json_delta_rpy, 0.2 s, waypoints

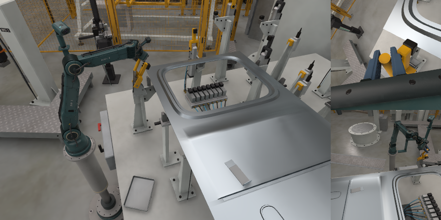R 454 280 651, 26 67 -69, 66 -64 -38, 19. Camera 278 -788 1237, 21 69 -69, 95 -30 -1

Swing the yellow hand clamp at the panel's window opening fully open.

{"arm": {"position": {"x": -41.1, "y": -1.2, "z": 8.4}, "rotation": {"roll": -5.9, "pitch": -6.4, "yaw": 2.8}, "grip": 0.15}}
